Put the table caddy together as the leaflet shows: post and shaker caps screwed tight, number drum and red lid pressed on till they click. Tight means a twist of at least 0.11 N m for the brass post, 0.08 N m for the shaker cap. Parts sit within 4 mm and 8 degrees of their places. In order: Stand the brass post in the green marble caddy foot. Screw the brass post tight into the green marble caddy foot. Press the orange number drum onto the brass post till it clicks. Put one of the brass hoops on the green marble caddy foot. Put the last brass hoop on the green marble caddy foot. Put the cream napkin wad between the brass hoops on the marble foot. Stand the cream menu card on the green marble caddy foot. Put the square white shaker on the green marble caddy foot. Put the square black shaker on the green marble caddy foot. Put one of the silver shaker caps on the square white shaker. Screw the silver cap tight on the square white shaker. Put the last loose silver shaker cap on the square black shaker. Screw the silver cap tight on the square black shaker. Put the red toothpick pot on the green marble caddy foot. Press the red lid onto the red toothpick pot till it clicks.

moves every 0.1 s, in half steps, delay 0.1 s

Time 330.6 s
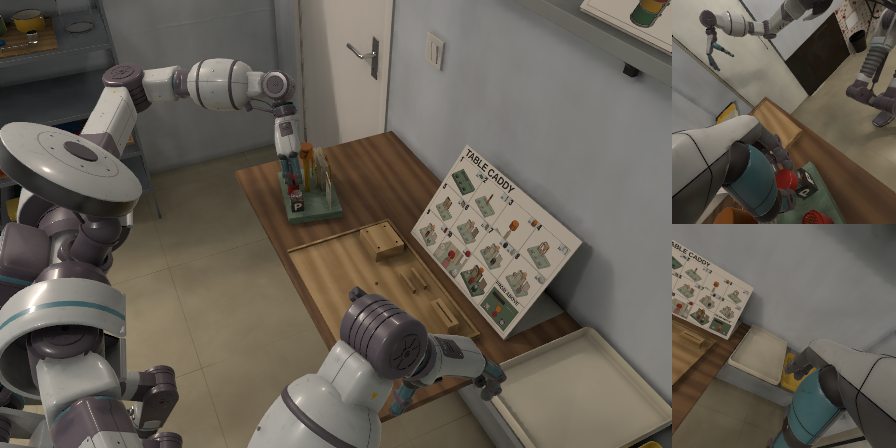C543 R539704368500600500596500527119t521486652i530630654m506630655e448717297 L468756582513599499480504598026t521466653i535421655m508419654e349709618

L493534552
L499538524i497515495
L501526507
L501508501503498500500
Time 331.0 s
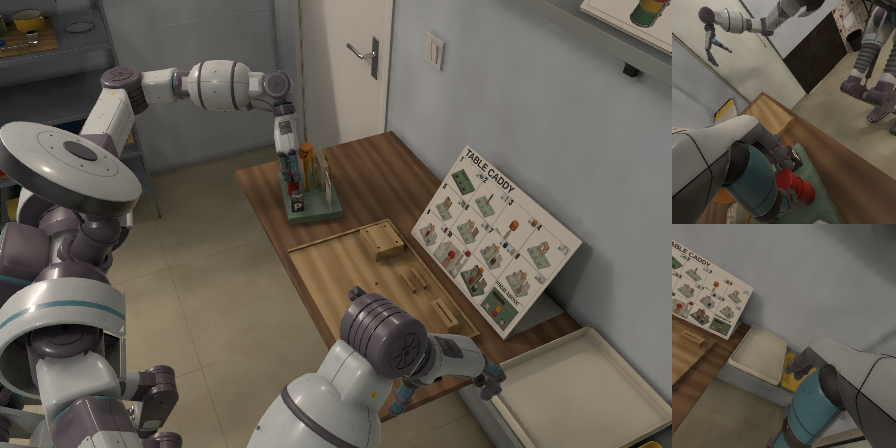C543 R539704368500600500596500527119t521486652i530630654m506630655e448717297 L467763589513599499480504598026t521466653i534421655m508419654e348711618

hold
hold
hold
L500502500
L500504500
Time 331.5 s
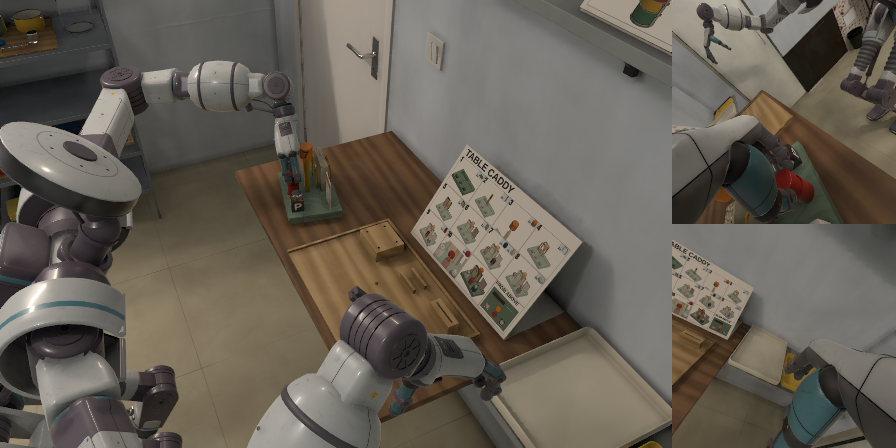C543 R539704368500600500596500527119t521486652i530630654m506630655e448717297 L467763589513599500479503598026t521466653i534421655m508419654e348710618

L500506500
L500510500
L500512500
L500510500
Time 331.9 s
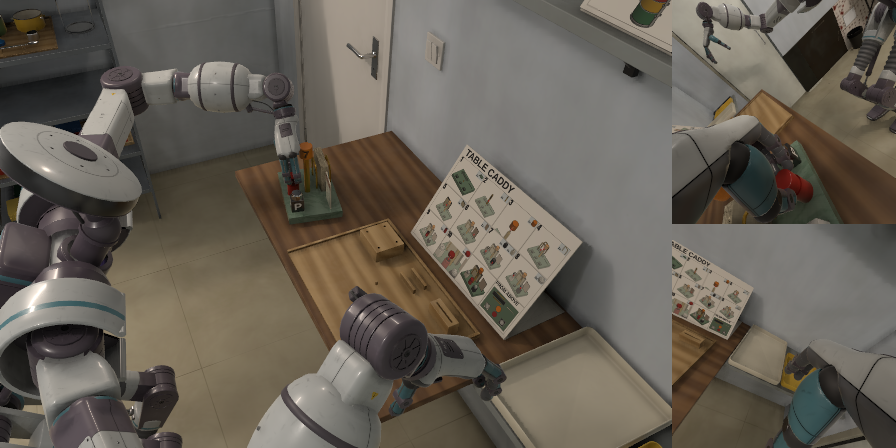C543 R539704368500600500596500527119t521486652i530630654m506630655e448717297 L467764589513599500479503598026t521466653i534421655m508419654e348711618

L500510500
L500512500
L500512500
L500512500
